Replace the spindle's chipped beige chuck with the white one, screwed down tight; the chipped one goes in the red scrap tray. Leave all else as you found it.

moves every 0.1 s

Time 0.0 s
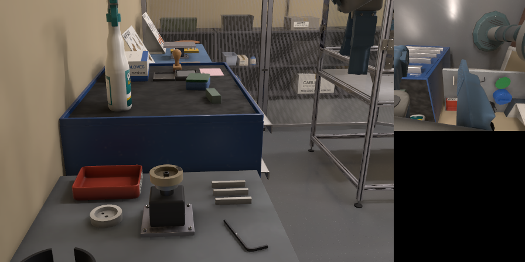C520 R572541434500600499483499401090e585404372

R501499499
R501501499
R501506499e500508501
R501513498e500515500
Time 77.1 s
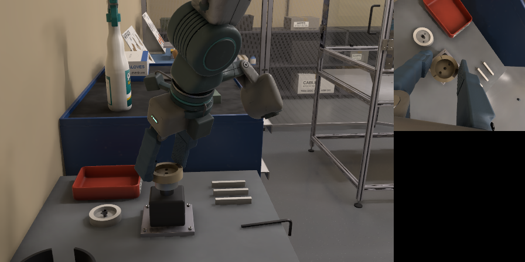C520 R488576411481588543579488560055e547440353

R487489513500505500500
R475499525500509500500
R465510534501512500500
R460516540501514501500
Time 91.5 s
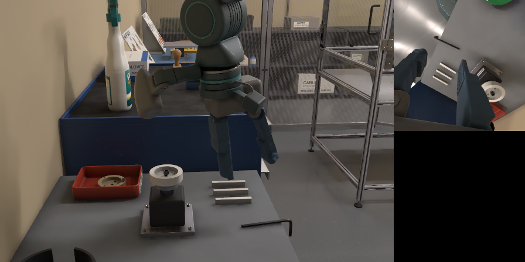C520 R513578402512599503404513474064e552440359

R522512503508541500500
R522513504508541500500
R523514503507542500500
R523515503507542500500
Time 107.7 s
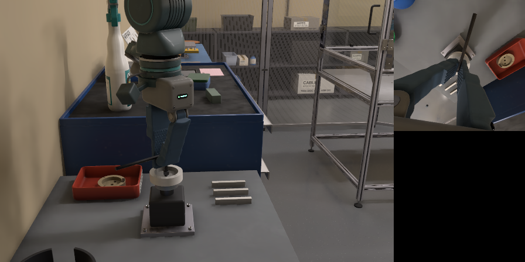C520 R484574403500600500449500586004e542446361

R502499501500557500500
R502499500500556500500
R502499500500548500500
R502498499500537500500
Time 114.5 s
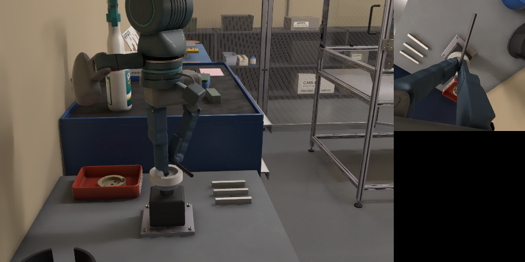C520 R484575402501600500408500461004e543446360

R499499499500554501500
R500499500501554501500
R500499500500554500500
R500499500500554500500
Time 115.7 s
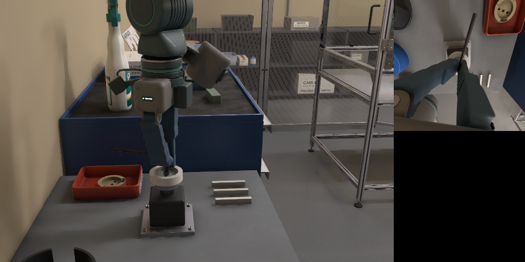C520 R484575404500600501533500595004e543446361

R502499499499519500500
R501499499
hold
hold
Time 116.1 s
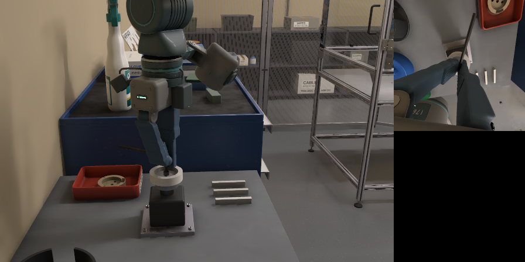C520 R484575404500600500543500590004e543447361

R501495498501491500500
R500491498501480500500
R500490498500467500500
R500493498500456500500
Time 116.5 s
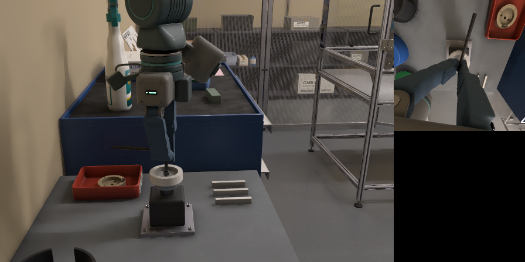C520 R484572404500600500507500600004e543446360

R500496498500450500500
R500497497501448500500
R500498497501447500500
R501498497500446500500
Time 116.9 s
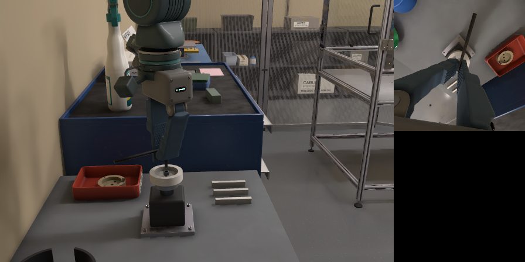C520 R484572403500600500435500576004e543445359

R501498497500446500500
R502498498500446500500
R502497497500446500500
R502497498500446500500
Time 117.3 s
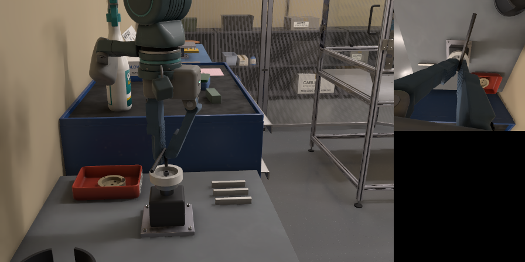C520 R484571402500600500400500506004e544445359

R503498498500446500500
R503498498499446500500
R503498499499446500500
R502498499500447500500
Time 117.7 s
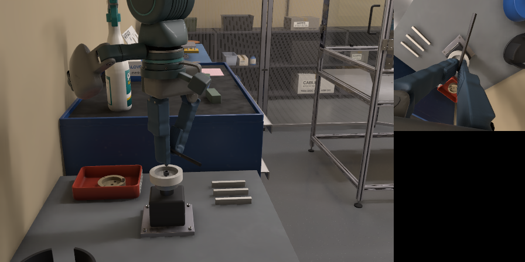C520 R485571402500600500426500433004e544444359

R503498499500447500500
R503498499500446499500
R503499500500446499500
R502500500500446499500
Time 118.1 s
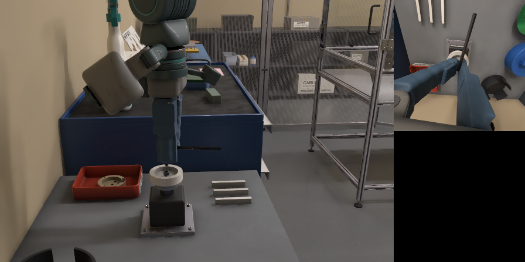C520 R486571402500600500497500400004e545444359

R501499501500447499500
R501499501500447500500
R501499501500446500500
R501499501500446499500
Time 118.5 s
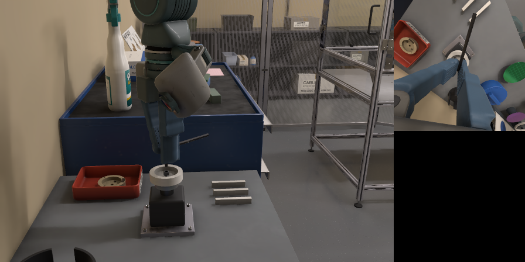C520 R486571403500600500569500428004e545444359

R500499500500446499500
R500499500500447499500
R500500500501449500500
R500501500501455500500
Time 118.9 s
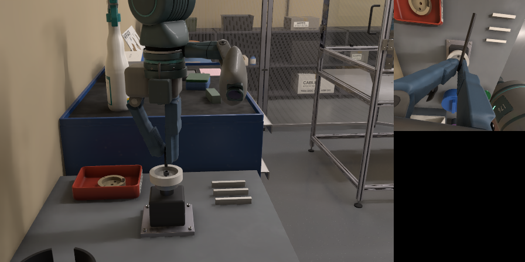C520 R485572404500600500600500496004e544445360

R500503500501471500500
R500503499500487500500
R501502499500496500500
hold
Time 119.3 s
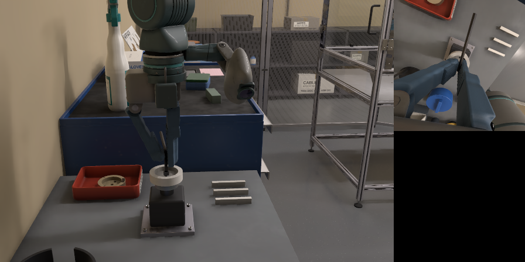C520 R485573404500600500599500515004e543446360

hold
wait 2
R500499498500499500500
R500500498
R501502499
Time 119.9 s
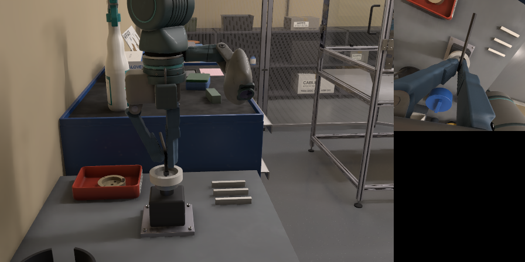C520 R485574404501600500599499516004e543446360

R501503499
R501502499
R501501499
hold
hold
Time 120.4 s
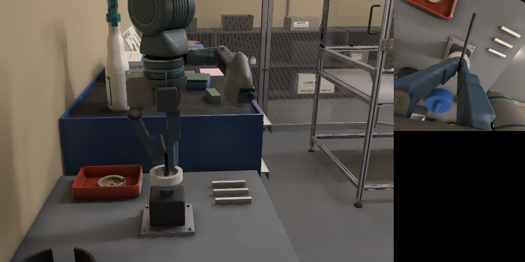C520 R485575404500600500599500516004e543446361

R502500498500518500500
R502499498500536501500
R502499497500547501500
R502499497500551500500
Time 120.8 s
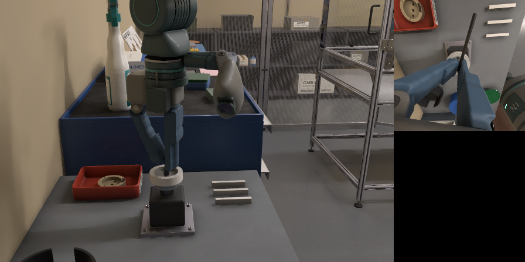C520 R486575404500600501593500463004e543446361

R502499497500553500500
R501499497499553501500
R501499497499553501500
R501499497500553501500
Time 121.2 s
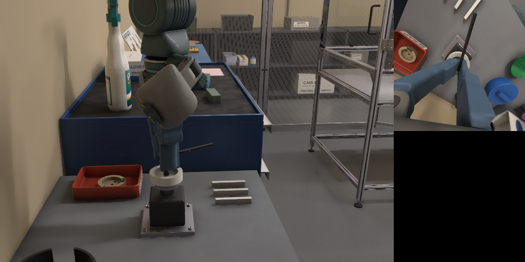C520 R486575403501600500540500408004e543446360

R500499497500553501500
R500499497500553501500
R500499497500554500500
R500499498500554500500
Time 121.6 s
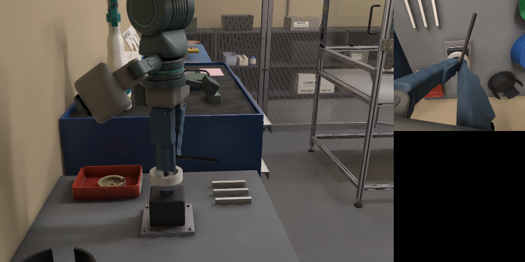C520 R485575402501600500462501407004e543446360

R500499498500553501500
R500499498500553501500
R499499499500553501500
R499499499500554500500
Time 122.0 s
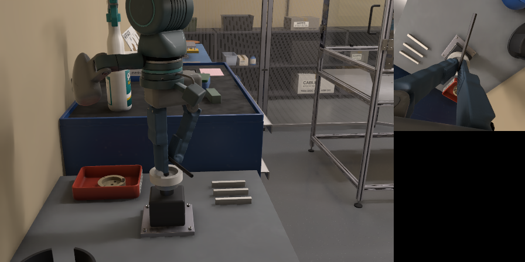C520 R484575402500600500408500462004e543446360

R500499499501554500500
R500499500501554500500
R500499500500553501500
R500499500500553501500
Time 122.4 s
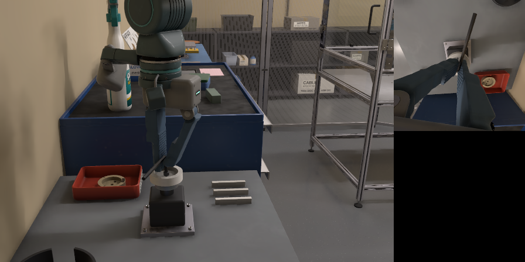C520 R484575403500600500408500539004e542446360

R501499500500554500500
R501499500500554500500
R501499501500554500500
R502499500500554500500
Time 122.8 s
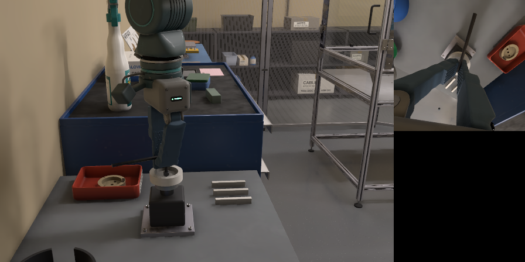C520 R484575404500600500464500593004e542447361

R502499500500553500500
R502499500500552500500
R502499500500544499500
R502499499500534499500
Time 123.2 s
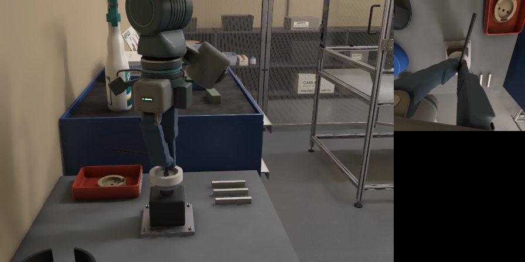C520 R484575404500600501533499594004e542447361

R502499499500519500500
hold
hold
R501495499500491500500
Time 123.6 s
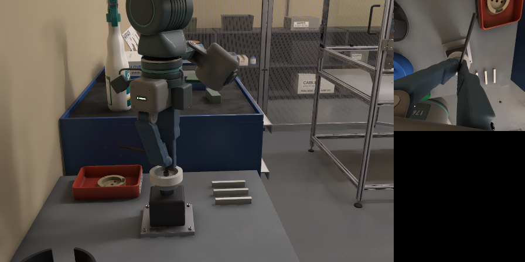C520 R484575404500600500542500591004e542447361

R500491498500480500500
R500490498500466500500
R500493498500456500500
R500496498500450500500
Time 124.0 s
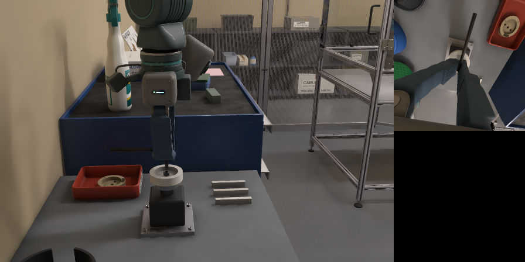C520 R484572404500600500489500599004e543446360

R499497497500447500500
R500498497501446500500
R501498497501446500500
R501498497500447500500
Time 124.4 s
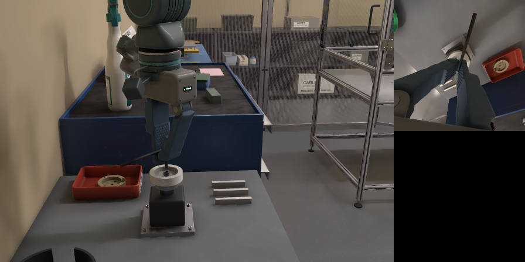C520 R484572403500600501421500561004e543445359

R501498497500447500500
R502498498500446500500
R503497498500446500500
R503497498499446500500
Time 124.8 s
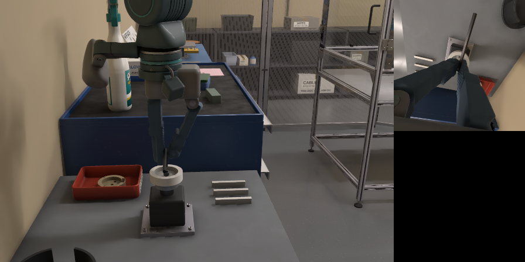C520 R484571402500600501401500486004e544445359

R503498498499446500500
R502498499500446500500
R502498499500446500500
R502498499500446499500
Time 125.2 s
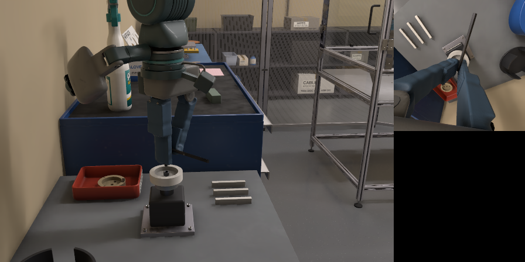C520 R485571402500600500441500419004e544444359

R503499499500447499500
R503499500500447499500
R502499500500446500500
R502499501500446500500
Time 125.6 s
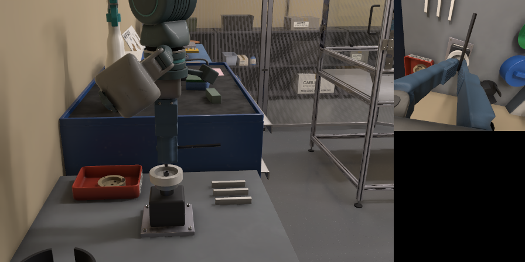C520 R486571403500600500517500401004e545444359

R502499501500446499500
R501499500500446499500
R500499500500447499500
R500499501500447499500
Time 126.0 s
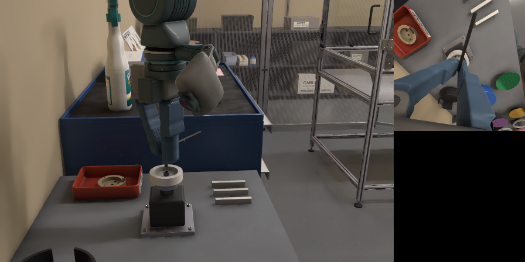C520 R486572403500600500582500443004e545445360

R500499501500447499500
R500500500501449500500
R500501500501455500500
R501502499501471500500
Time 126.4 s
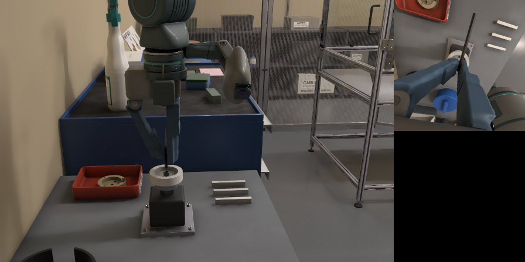C520 R485572404500600500600500509004e544445360

R501503499500487500500
R501502499500496500500
hold
hold
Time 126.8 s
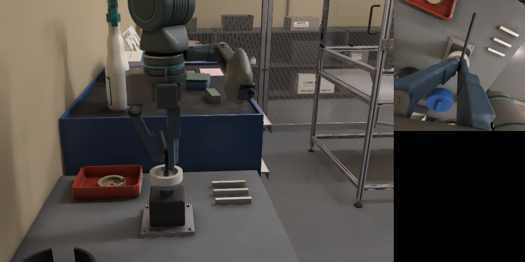C520 R485573404500600500599500515004e543446360

R501499498500499500500
hold
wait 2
R500499500
R500500500
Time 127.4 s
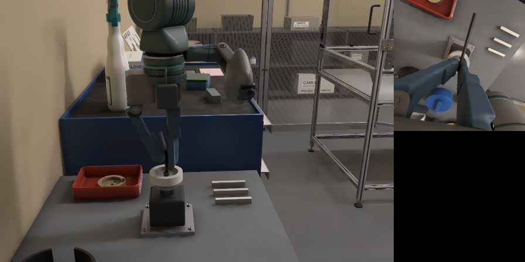C520 R485574404500600500599499516004e543446361

R501501499
R501502499
R501503499
hold
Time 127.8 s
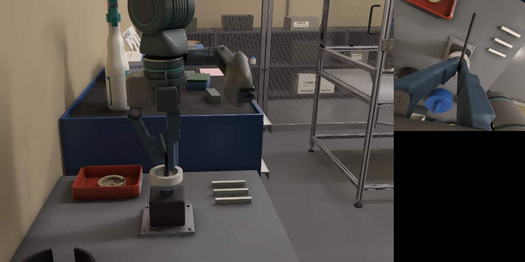C520 R485575404501600500599499516004e543447361

hold
R501500499500518501500
R502499498500536501500
R502499497500547500500
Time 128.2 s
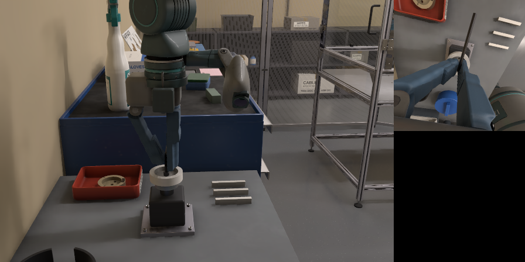C520 R485575404500600500600500490004e543446361

R502499497500551500500
R502499497500553500500
R502499497500553501500
R501499497500553501500
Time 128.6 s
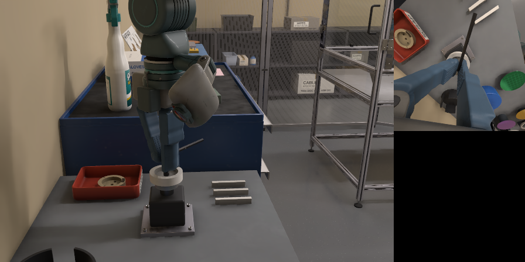C520 R486575403500600500565500424004e543446360

R501499497500553501500
R501499497500553500500
R500499497500553501500
R500499497500554501500
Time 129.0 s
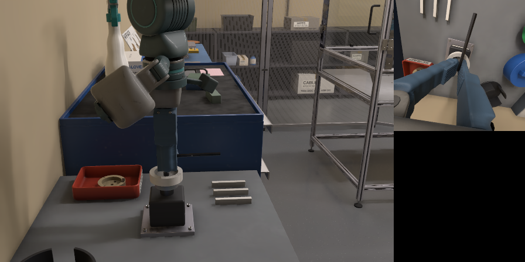C520 R485575403501600501491501400004e543446360

R500499498500554501500
R500499498500553501500
R500499498500553501500
R500499499500553500500
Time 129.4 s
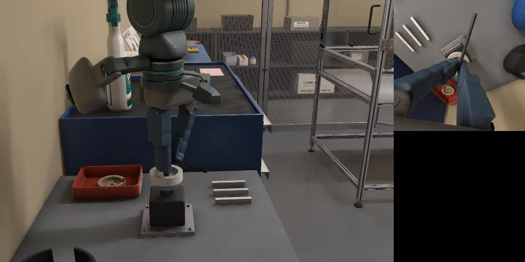C520 R485575402500600500423500436004e543446360

R500499499500554500500
R500499499500554500500
R500499499500554501500
R500499500500554500500
